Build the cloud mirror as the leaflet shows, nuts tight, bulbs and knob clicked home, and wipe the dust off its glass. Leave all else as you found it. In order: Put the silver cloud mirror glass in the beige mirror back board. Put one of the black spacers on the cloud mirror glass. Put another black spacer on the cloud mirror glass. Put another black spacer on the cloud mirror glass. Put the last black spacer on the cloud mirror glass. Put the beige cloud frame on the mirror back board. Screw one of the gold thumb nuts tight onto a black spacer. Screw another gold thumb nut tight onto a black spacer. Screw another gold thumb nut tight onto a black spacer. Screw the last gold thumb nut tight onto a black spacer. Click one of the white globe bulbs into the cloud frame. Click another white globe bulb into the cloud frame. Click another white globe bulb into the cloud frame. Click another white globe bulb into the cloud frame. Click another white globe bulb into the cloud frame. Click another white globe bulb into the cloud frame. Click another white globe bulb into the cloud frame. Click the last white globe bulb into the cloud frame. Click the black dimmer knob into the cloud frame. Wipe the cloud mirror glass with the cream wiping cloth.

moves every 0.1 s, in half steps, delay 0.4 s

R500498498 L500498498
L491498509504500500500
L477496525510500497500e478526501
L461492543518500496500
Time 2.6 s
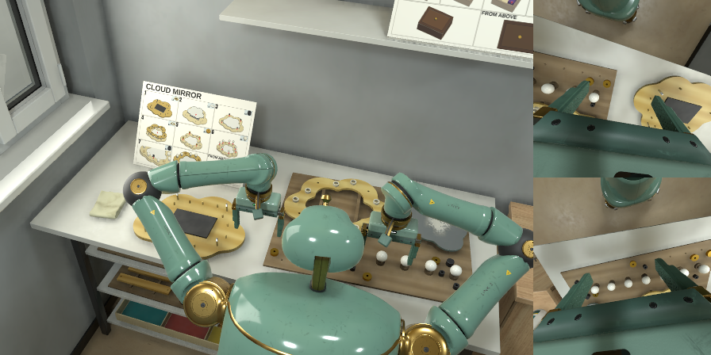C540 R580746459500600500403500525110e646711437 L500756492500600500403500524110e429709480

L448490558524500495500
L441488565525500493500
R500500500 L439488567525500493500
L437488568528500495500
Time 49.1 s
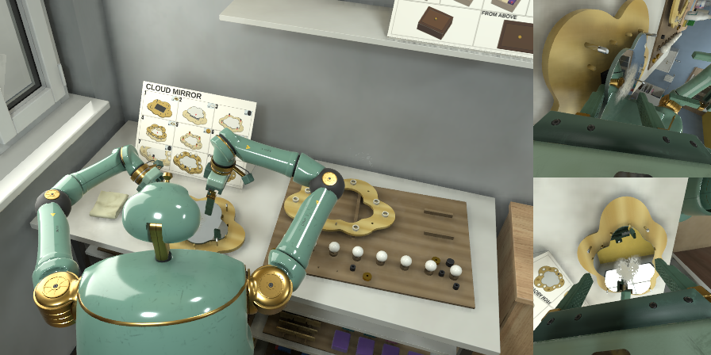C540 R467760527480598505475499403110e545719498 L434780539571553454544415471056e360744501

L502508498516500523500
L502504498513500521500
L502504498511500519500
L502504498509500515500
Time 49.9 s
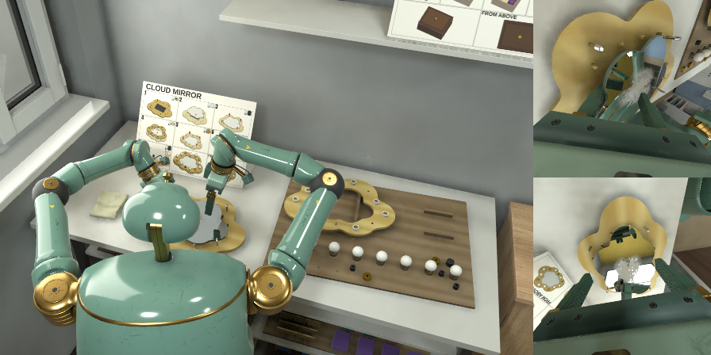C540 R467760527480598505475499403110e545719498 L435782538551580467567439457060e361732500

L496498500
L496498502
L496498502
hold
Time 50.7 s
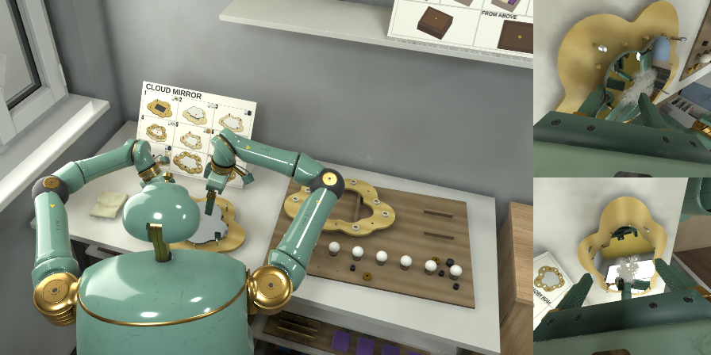C540 R467760527480598505475499403110e545719498 L434783539549581469568442456060e362730500

L496498500
L496498500
L496498500
L496498500
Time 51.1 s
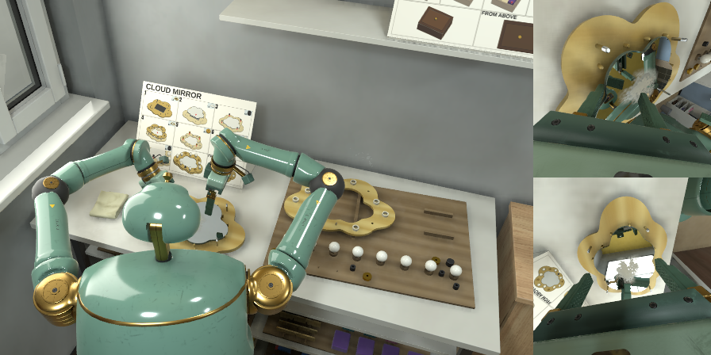C540 R467760527480598505475499403110e545719498 L433783539549581469568442456060e362731500

L496498500
L496498502
L496498502
L496498500
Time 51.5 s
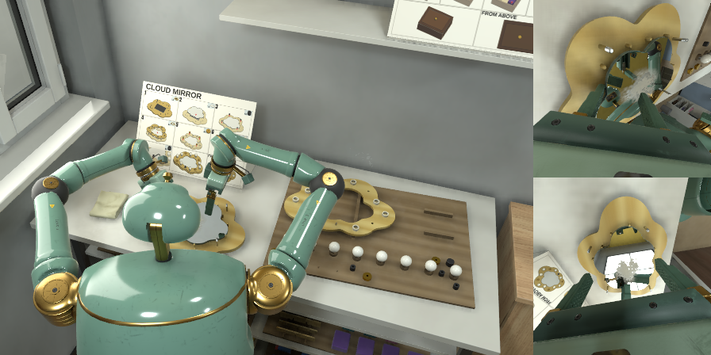C540 R467760527480598505475499403110e545719498 L432783540549581469568442456060e361731500

L496498500
hold
hold
hold
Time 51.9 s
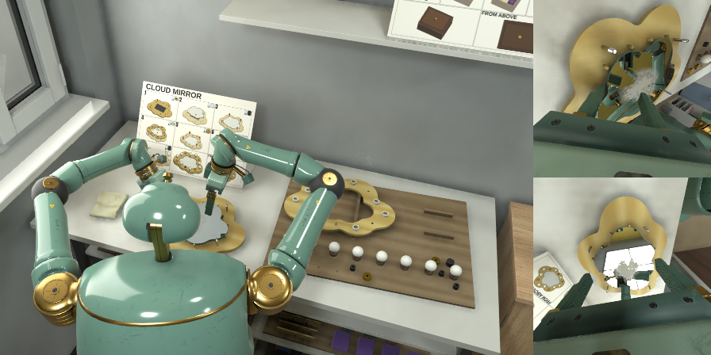C540 R467760527480598505475500403110e545719498 L431783540549581469568442456060e361731500

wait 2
R512502497502492498496 L488486505
R526504496502484498488 L477472512
R538506495502474498500e525498482 L465460516
R548508495502468496493 L455454519502500502505
R550510495502468494500 L443458520505498510500
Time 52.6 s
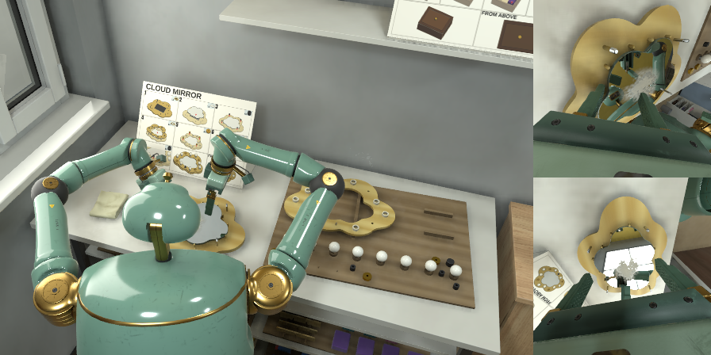C540 R467760527480598505475500403110e545719498 L431783540549581469568442456060e361731500

R550510493504468494492 L435468519507496518500
R550510495504466494500 L431474517511494521500
R550510495502466494493 L427480515512494523500
R550510495502466494500 L423482515512494523500
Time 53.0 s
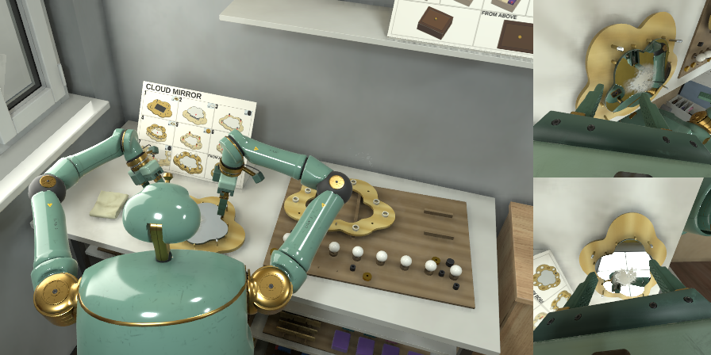C540 R475762526481598503493501400091e550720495 L424775544549582470569443455065e360727498

R552512494502468494492 L423482515514494523505
R552512494502468496500 L423480515512494525500
R550510493502466496492 L425480515512494525500
R550510495504466494500 L425480515514494525500
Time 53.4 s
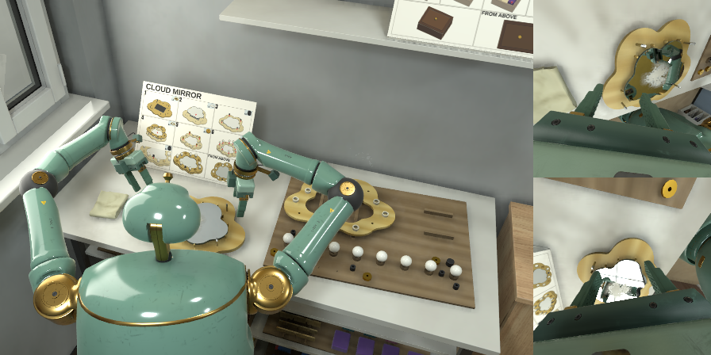C540 R486765525485599500519503402076e557721490 L409770548537590478578456455065e357721495

R550510495504466494493 L425480515512494523500
R552508494502466494500 L427480515511494521500
R552510496502468494492 L435482515511494521500
R550510497504468494500 L451486509509496517500
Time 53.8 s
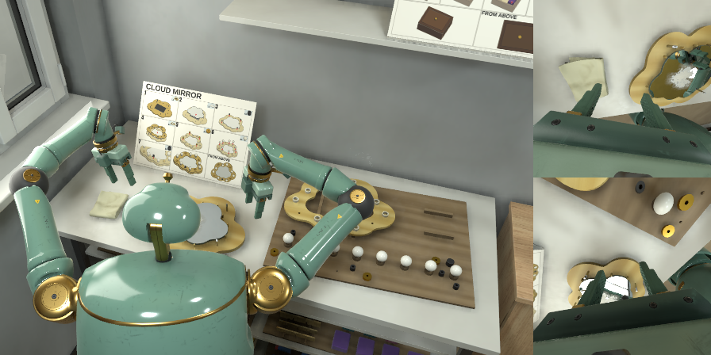C540 R497767524488599498543503410060e563723485 L392766552522597488586475456070e354715491

R550510497504466494493 L466490506505498512500
R550510495502466494500 L482494503502498506500
R550508495502466496492
R550510495504468494500
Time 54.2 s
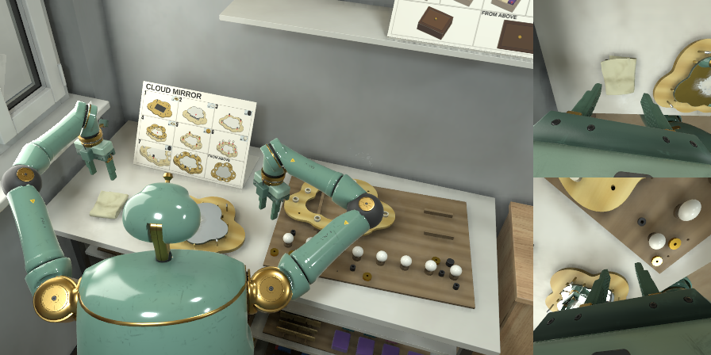C540 R509770523493600498565503424045e568725479 L376762556506600498591494458070e352711487

R546514497504470494500
R534532498502478496500
R520548497500488498500
R508548497500494498500
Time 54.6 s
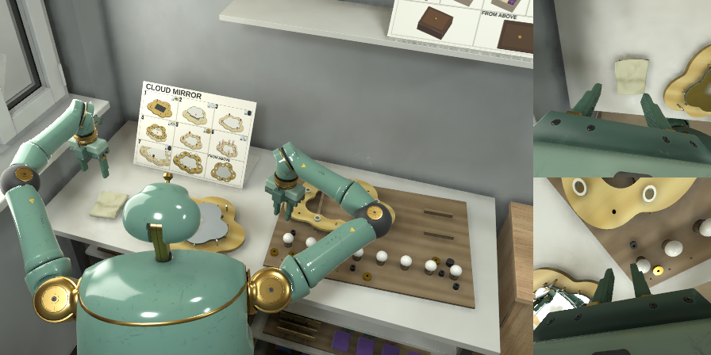C540 R520772522497600498582502443030e573727473 L371761557501600500592499460070e352710487

R502540498500498500503
R500532498
R500526498502500500497
R500522500
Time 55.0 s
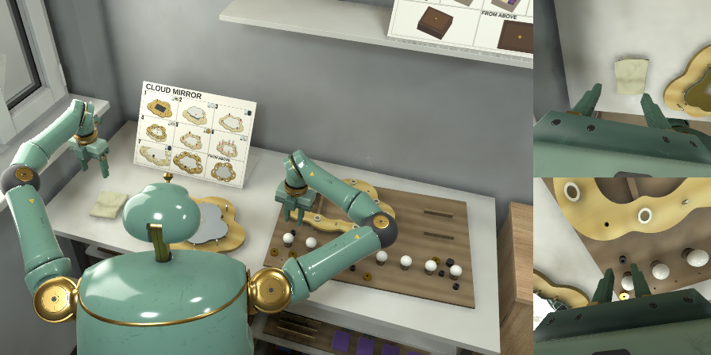C540 R527779522500600500591500458030e576731469 L371761557501600500592499460070e352710487

R500516498
R500510498
R500506498
hold
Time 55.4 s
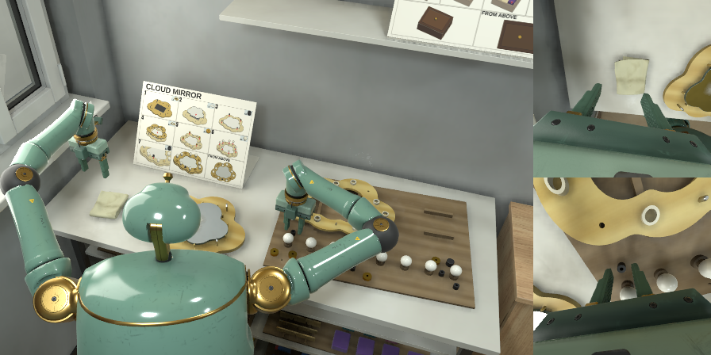C540 R527787522500600500591500459029e577734469 L371761557501600500591499460070e352710487

R500500500
hold
hold
hold
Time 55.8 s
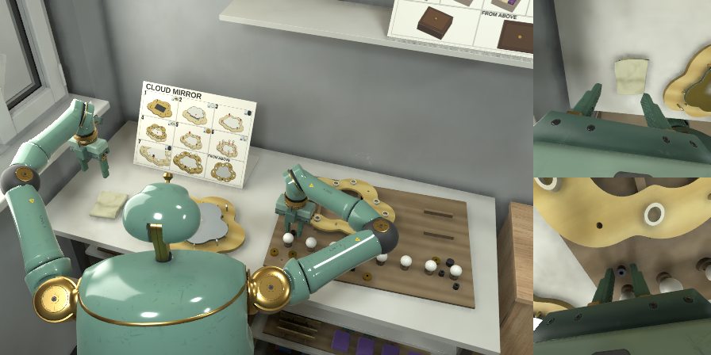C540 R527790522500600500591500459029e577735469 L371761557501600500591499460070e352710487

hold
hold
R498498500
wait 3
R500498498500500500472
hold
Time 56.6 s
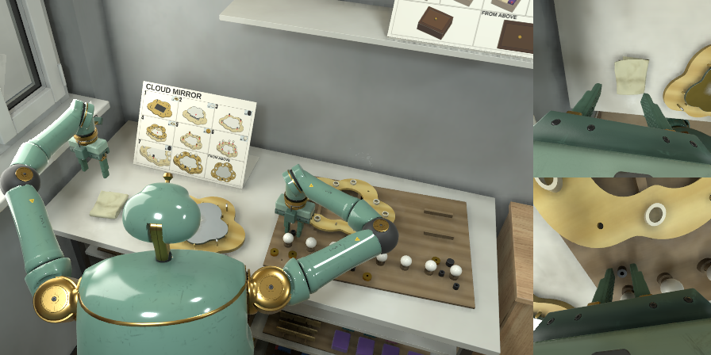C540 R527790522500600500591500459029e577735469 L371761557501600500591499460070e352710487

hold
hold
hold
hold
hold
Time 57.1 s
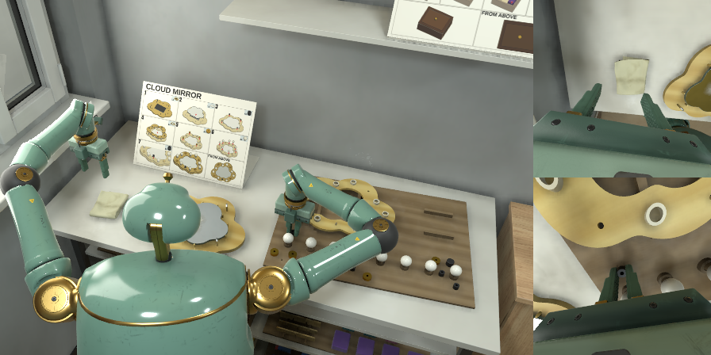C540 R527790522500600500591500459014e577735469 L371761557501600500591499460070e352710487

hold
R500494498
R500488498
R500480500
R500472500
R500460498
R498448498
R482446505500498500500
R465452512498492500500e474460528
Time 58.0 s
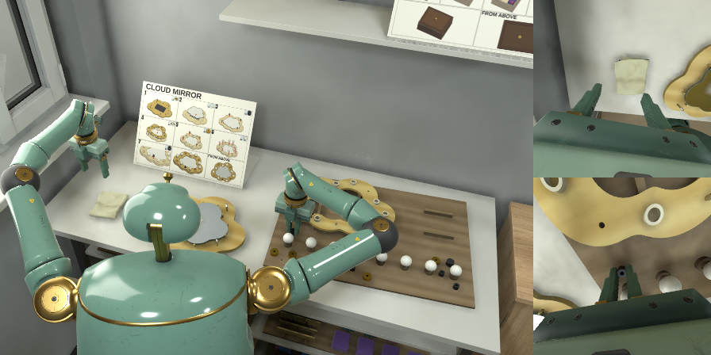C540 R527787522500600500591500459014e577734469 L371761557501600500591499460070e352710487

R439470520498486500500
R420490528500484500500
R412500534502482500500
R410500536502480502500
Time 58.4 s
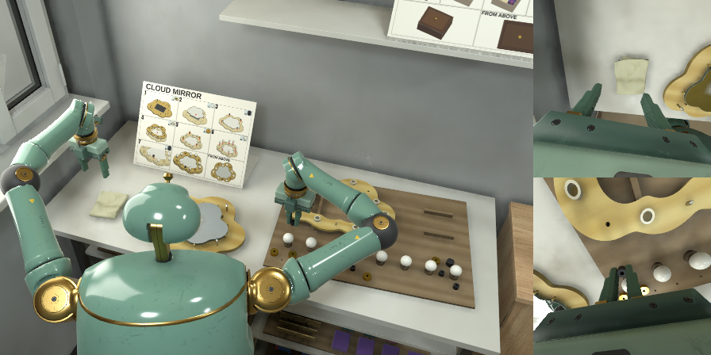C540 R526778523500600500592500460014e575731470 L371760557501600500591499460070e352710487

R410500534500480502500
R410500534500482502500
R410500534502482502500
R410500532502480502500
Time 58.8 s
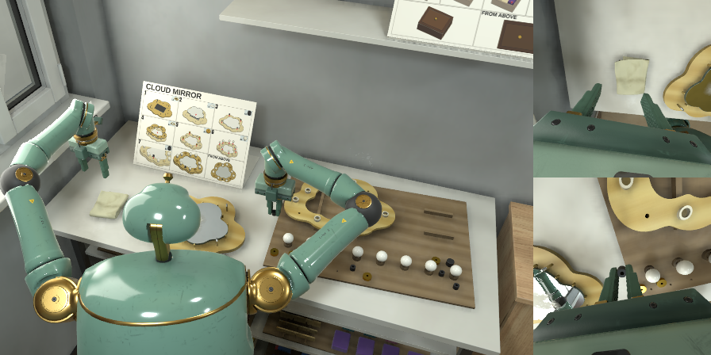C540 R510774529501600499596499471014e565723482 L371761557501600500592499460070e352710487

R410498534502480500500
R410498534502480500500
R410500534502482502500
R410502534500482502500
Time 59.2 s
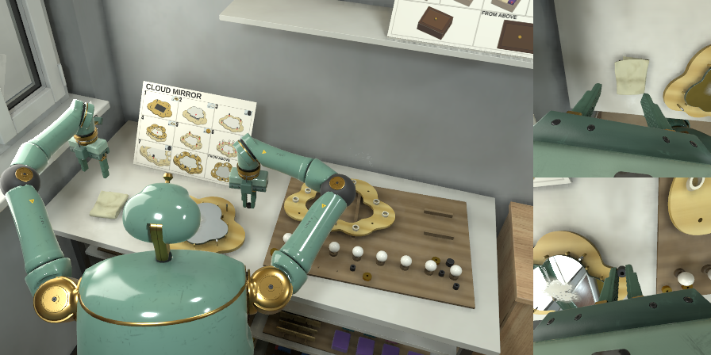C540 R490774536501600499599499485014e550720496 L371761557501600500591499460070e352710487

R410500534500480502500
R410500534502480502500
R410500534502480502500
R410502534502482500500
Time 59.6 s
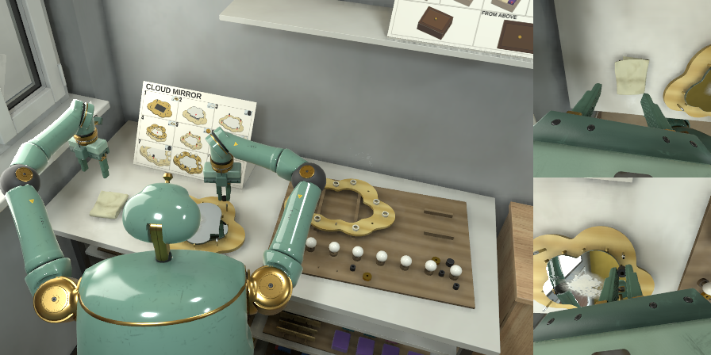C540 R471774544501600499600499500014e531719505 L371761557501600500592499460070e352710487

R416502532502484500500
R426502527502484502500
R447506520502488502500
R471508512504492500500
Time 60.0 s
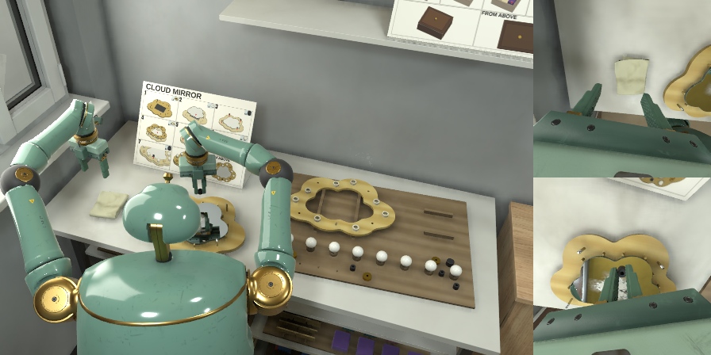C540 R451774552501600499599500515014e509721509 L371761557501600500591499460070e352710487

R488506507
hold
R500500500
hold
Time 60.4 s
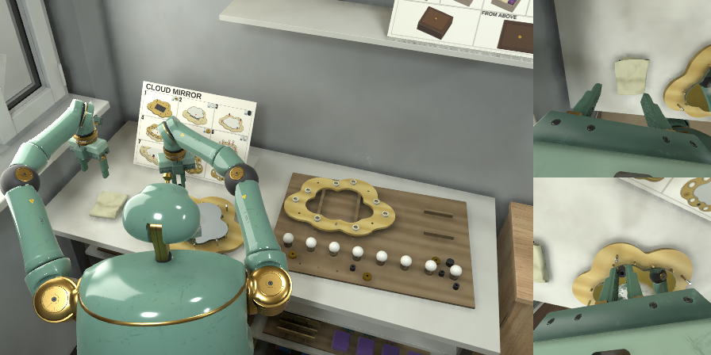C540 R435775557500600499597500526014e487725508 L371761557501600500591499460070e352710487

hold
hold
R500504500
R500510500
R500512498
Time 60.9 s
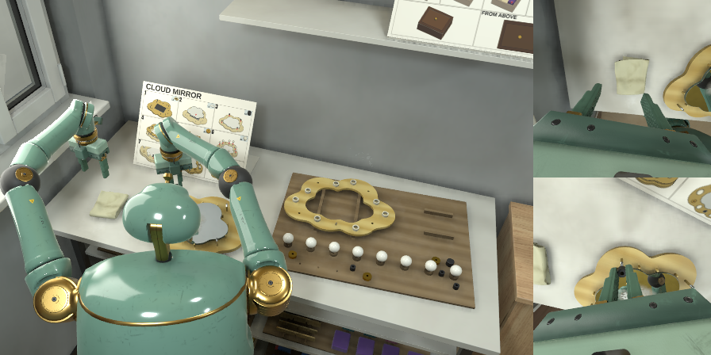C540 R433776558501600500596499527014e484726507 L371761557501600500591499460070e352710487

R500512498
R500512498
R500510498
R500506500
R502506500
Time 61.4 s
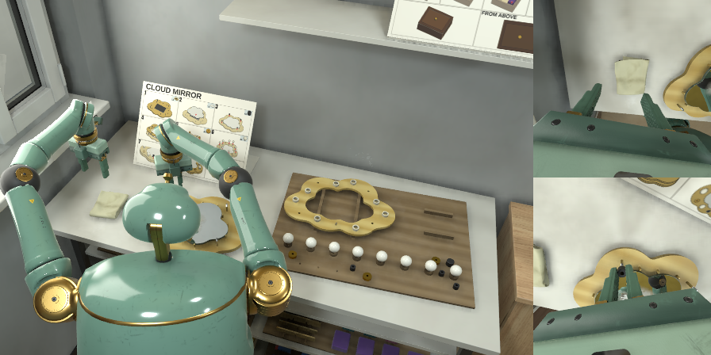C540 R433778559501600500596499527014e485727508 L371761557501600500591499460070e352710487

R502506498
R500506498
hold
hold
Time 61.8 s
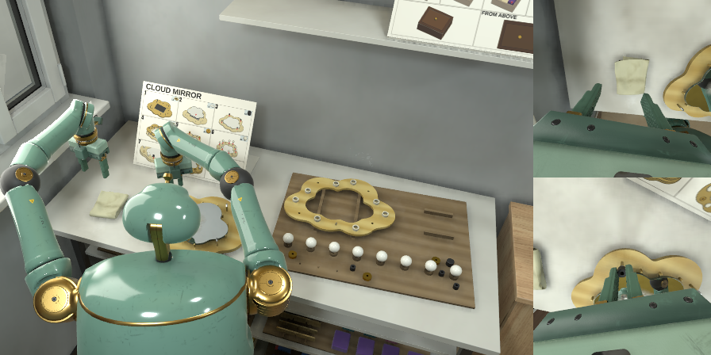C540 R433780559501600500596499527014e485728508 L371761557501600500591499460070e352710487

hold
R502504498
R502510498
R502512498
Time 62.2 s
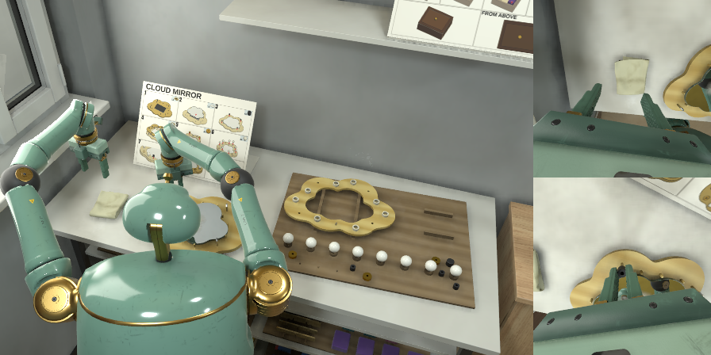C540 R433782559501600500596499527014e485729509 L371761557501600500591499460070e352710487

R500512500
R500518500
R500526500
R502526500
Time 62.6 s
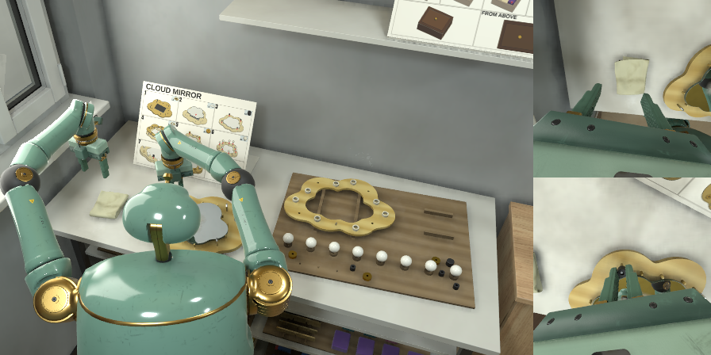C540 R433783558501600500596499527014e486729509 L371761557501600500591499460070e352710487

R502506500
hold
hold
hold
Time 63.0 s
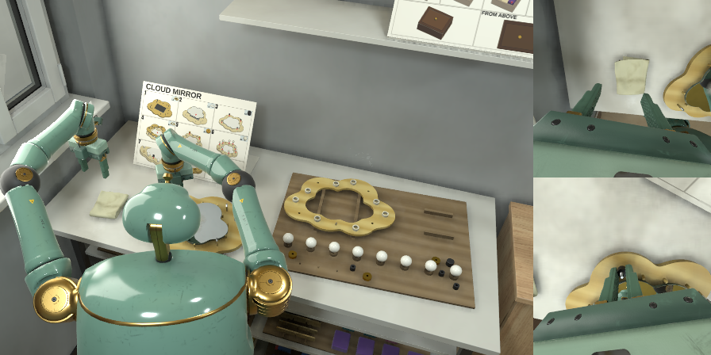C540 R433787558501600499596499527014e486731509 L371761557501600500591499460070e352711487

R502500500500500500514
R502500500500500500508
hold
R500498498
hold
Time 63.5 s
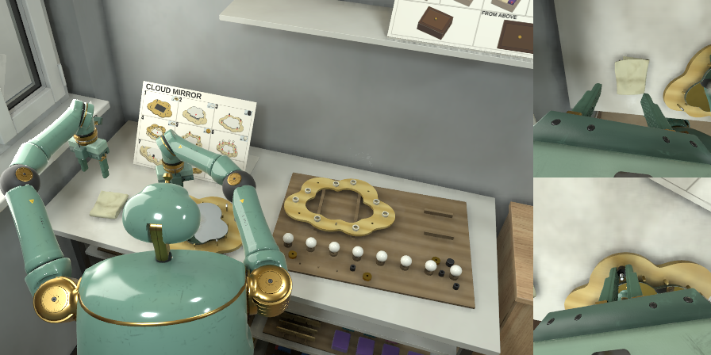C540 R433788558501600500596500527016e487732510 L371761557501600500592499460070e352710487

hold
R500496498
R500490498
R500480498
R500470498
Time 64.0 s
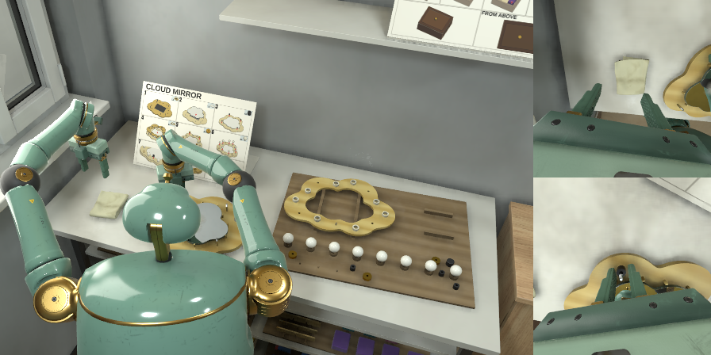C540 R433788559501600500596499527022e487732510 L371761557501600500591499460070e352710487

R500460498
R502450498
R521454489500504500500
R552468472500508500500
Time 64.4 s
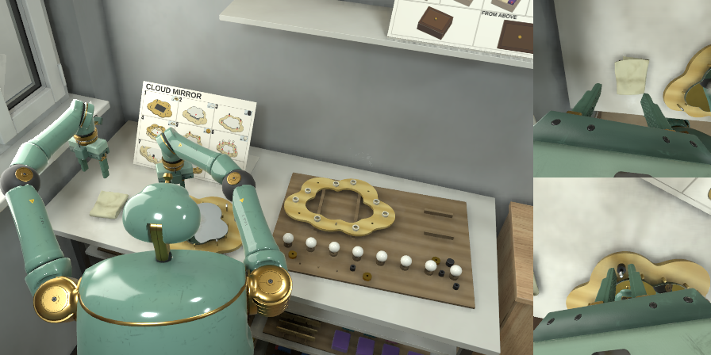C540 R433785559501600500596499527022e486731509 L371761557501600500591499460070e352710487

R577482461500512500504
R591492454500516500500
R595498449498516500500
R595498447498516500497
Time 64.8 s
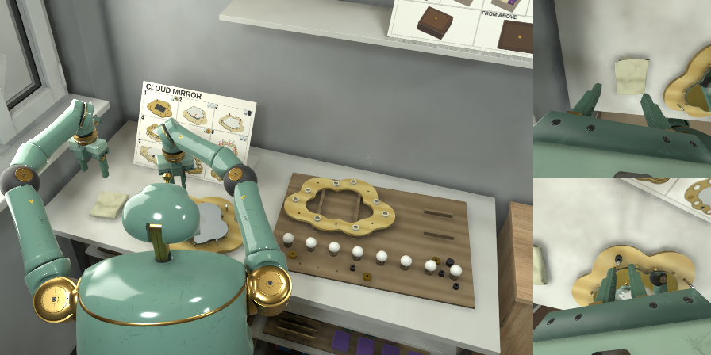C540 R436776557501600500597499525022e488725508 L371761557501600500592499460070e352710487

R595498447498516500500
R595498449498516500500
R595500449498516500500
R595500451498516498500
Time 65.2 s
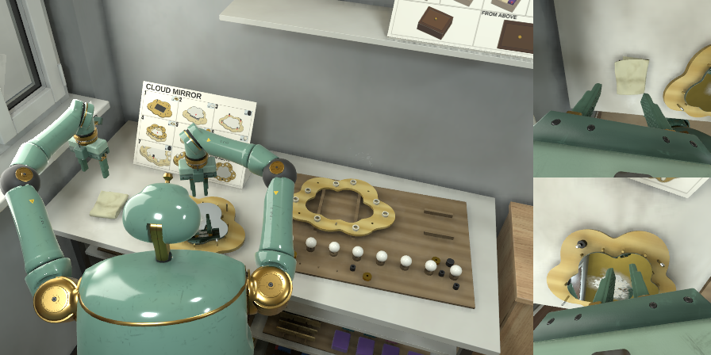C540 R456774547500600500599500514026e514720508 L371761557501600500591499460070e352710487

R597498451498516498500
R595498449498516500500
R595498447500514500505
R595500449500516498500
